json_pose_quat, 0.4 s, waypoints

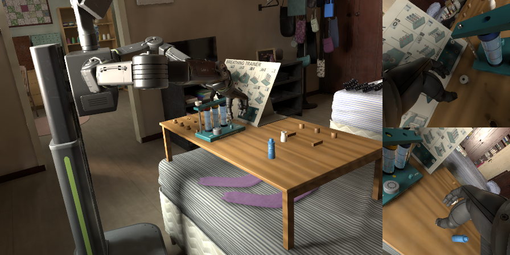R 540 -276 352, 0 0 -100, 94 35 0, 39, tips 13 14 105, 20 65 105, 6 65 105, -8 34 55, -18 33 50. L 593 60 308, -1 1 -100, -96 28 1, 44, tips 12 -11 105, 20 -67 105, 5 -67 105, -8 -34 55, -18 -33 50. Base. Camera 107 -1346 698, 22 92 -31, 96 -26 -10
{"right": {"position": [0.540, -0.276, 0.352], "rotation": [0.000, 0.572, 0.820, 0.001], "gripper": 0.039, "thumb": [0.013, 0.014, 0.105], "index": [0.020, 0.065, 0.105], "middle": [0.006, 0.065, 0.105], "ring": [-0.008, 0.034, 0.055], "little": [-0.018, 0.033, 0.050]}, "left": {"position": [0.593, 0.060, 0.308], "rotation": [0.001, 0.601, -0.799, -0.004], "gripper": 0.044, "thumb": [0.012, -0.011, 0.105], "index": [0.020, -0.067, 0.105], "middle": [0.005, -0.067, 0.105], "ring": [-0.008, -0.034, 0.055], "little": [-0.018, -0.033, 0.050]}, "base": [0.000, 0.000, 0.000]}

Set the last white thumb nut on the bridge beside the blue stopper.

{"right": {"thumb": [0.013, 0.013, 0.105], "index": [0.020, 0.066, 0.105]}, "left": {"position": [0.611, 0.034, 0.270], "rotation": [-0.002, 0.600, -0.800, 0.003], "thumb": [0.013, -0.011, 0.105], "index": [0.020, -0.066, 0.105], "little": [-0.017, -0.033, 0.049]}, "base": [0.000, 0.001, -0.001]}
